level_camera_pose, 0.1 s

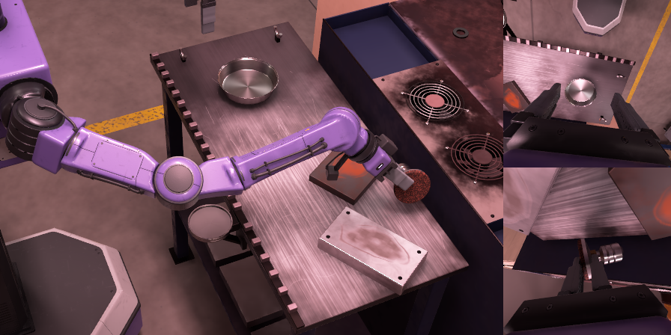R 354 1265 1114, 72 69 -1, -23 25 94, 19. L -87 1095 1443, 0 100 0, -40 0 92, 94. Camera 1358, 2 74 67, 100 -3 0
R589816529572569499477525594019 L478774611500600500460500592094

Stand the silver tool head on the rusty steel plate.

R578810529566576498473525593000
